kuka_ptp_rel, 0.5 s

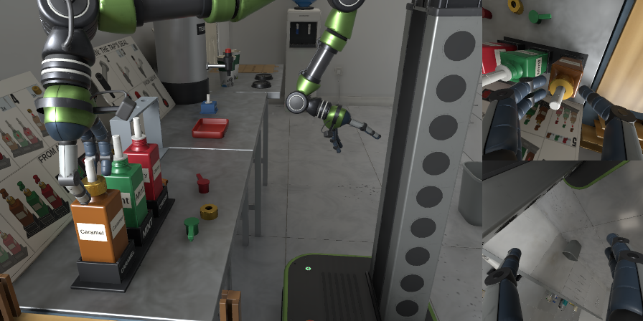R joints -5 -5 32 18 -101 35, 17 -205 734, -65 -15 -75, 69 -52 -50, 126, tips 0 -75 146, 12 74 147, -12 74 147. L joints 34 27 59 -27 -73 -114, 528 557 953, 1 -18 -98, -10 98 -18, 49, tips 0 34 145, 12 -33 147, -12 -33 147. Torso joints 821. Base. Camera 239 1055 1217, 12 -91 -41, -99 -12 -2

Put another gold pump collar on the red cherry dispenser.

R: PTP_REL {A1 0.07, A2 -0.01, A3 0.00, A4 -0.06, A5 0.01, A6 -0.05}
L: PTP_REL {A1 -1.12, A2 -2.25, A3 13.75, A4 0.08, A5 -11.36, A6 0.52}
L: GRIP(51.9)
